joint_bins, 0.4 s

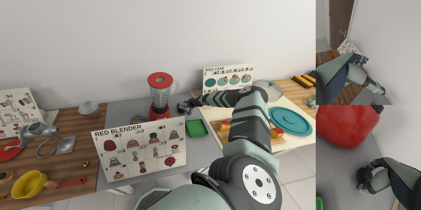R joints 101 64 29 79 2 -8 -77, 515 -455 23, 1 0 -100, 97 23 1, 49, tips 12 9 104, 20 69 105, 5 70 104, -8 34 51. L joints 168 47 67 80 74 -23 30, 491 263 693, 55 -77 -33, -70 -64 32, 81, tips 13 10 103, 18 -89 104, 3 -89 105, -11 -90 102. Torso joints 797. Base. Head -28 49. Camera 122 -38 708, 58 -31 -75, -48 -88 0

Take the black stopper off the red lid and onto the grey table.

140 132 125 134 135 128 126 156 128 132 128 128 127 129 128 125 128 128 128 130 128 128 128 129 128 128 128 255 128 128 128 128 128 128 128 128 128 128 128 128 128 128 128 128 128 128
